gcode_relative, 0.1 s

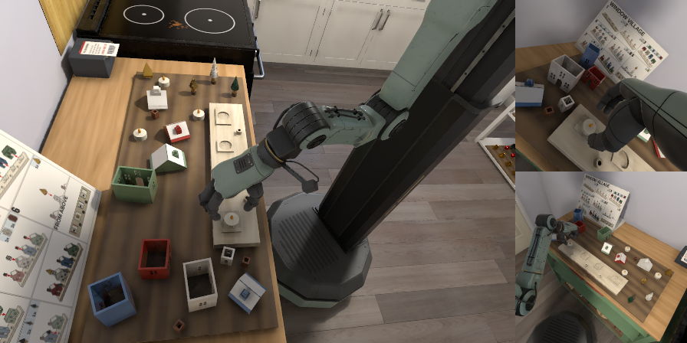R 560 30 97, 0 0 -100, 97 -25 0, 56, tips 19 19 149, 31 94 150, 8 94 150, -13 49 79. Base. Camera 765 324 695, -41 -47 -78, -86 49 15

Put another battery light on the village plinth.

G91 G1 X3.7 Y-13.4 Z11.9 A0.1 B0.1 C-0.3 S56.6
